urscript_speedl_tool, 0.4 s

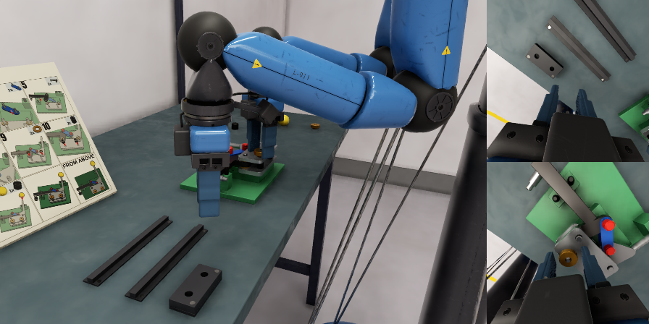R 47 291 806, 1 100 -1, -54 1 84, 45. L -45 264 499, -1 100 0, -17 0 99, 32. Base. Camera 379, 1 37 93, 100 -3 0

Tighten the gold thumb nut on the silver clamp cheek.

speedl(in_tool([-0.001, 0.000, 0.001, 0.00, -0.01, -0.88]), a=5) # right
rq_move(133) # right
speedl(in_tool([0.000, 0.000, 0.000, 0.00, 0.00, 0.00]), a=5) # left
rq_move(168) # left
set_base([0.000, 0.000, 0.000])
